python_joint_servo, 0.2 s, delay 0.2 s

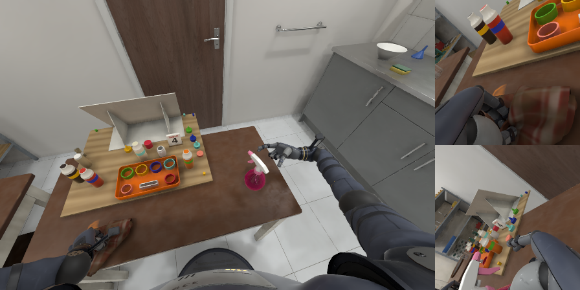R joints 32 34 -22 38 126 -92 -16, 507 -272 133, -44 90 -1, 89 43 -15, 96, tips 15 -12 123, 24 106 124, 6 107 125, -10 40 66, -21 39 59. L joints 18 82 -88 126 -10 -70 134, 259 406 17, 1 1 -100, -73 -68 -1, 1, tips 16 -41 122, 22 -58 125, 4 -56 125, -13 -51 122, -28 -54 109. Torso joints 744. Base. Camera 124 -11 701, 64 -5 -77, -9 -100 0
right.servo_j([0.551, 0.590, -0.390, 0.656, 2.202, -1.612, -0.272])
right.gripper.move(0.096)
right.move_thumb(0.015, -0.012, 0.123)
right.move_index(0.024, 0.106, 0.124)
right.move_middle(0.006, 0.107, 0.125)
right.move_ring(-0.010, 0.040, 0.066)
right.move_little(-0.021, 0.039, 0.059)
left.servo_j([0.306, 1.426, -1.533, 2.200, -0.167, -1.214, 2.334])
left.gripper.move(0.001)
left.move_thumb(0.016, -0.041, 0.122)
left.move_index(0.022, -0.058, 0.125)
left.move_middle(0.004, -0.056, 0.125)
left.move_ring(-0.013, -0.051, 0.122)
left.move_little(-0.028, -0.054, 0.109)
torso.move(0.744)
base.move(0.000, 0.000, 0.000)

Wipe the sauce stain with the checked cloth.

right.servo_j([0.552, 0.590, -0.391, 0.662, 2.201, -1.606, -0.266])
right.move_middle(0.006, 0.106, 0.125)
left.servo_j([0.382, 1.448, -1.462, 2.038, -0.016, -1.022, 2.211])
left.gripper.move(0.000)
left.move_thumb(0.018, -0.058, 0.116)
left.move_index(0.021, -0.045, 0.121)
left.move_middle(0.004, -0.051, 0.123)
